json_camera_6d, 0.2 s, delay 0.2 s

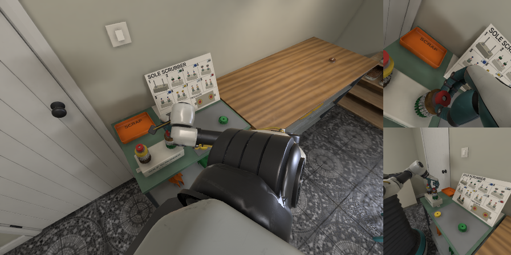R -97 18 711, 0 61 79, -55 -66 52, 22, tips 20 27 124, 24 67 125, 6 63 124, -10 41 57, -22 41 52. Base. Head -57 52. Camera 750, 0 -61 -79
{"arm": {"position": [-0.097, 0.018, 0.711], "rotation": [-0.837, 0.434, -0.333, -0.547, -0.659, 0.515], "gripper": 0.022, "thumb": [0.020, 0.027, 0.124], "index": [0.024, 0.067, 0.125], "middle": [0.006, 0.063, 0.124], "ring": [-0.010, 0.041, 0.057], "little": [-0.022, 0.041, 0.052]}, "base": [0.000, 0.000, 0.000], "head": [-0.998, 0.911]}

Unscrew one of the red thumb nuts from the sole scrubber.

{"arm": {"position": [-0.099, 0.018, 0.709], "rotation": [-0.850, 0.419, -0.321, -0.528, -0.670, 0.522], "gripper": 0.030, "thumb": [0.020, 0.022, 0.124], "index": [0.024, 0.071, 0.125], "middle": [0.005, 0.067, 0.125], "ring": [-0.010, 0.040, 0.058], "little": [-0.022, 0.040, 0.053]}, "base": [0.000, 0.000, 0.000], "head": [-0.995, 0.911]}
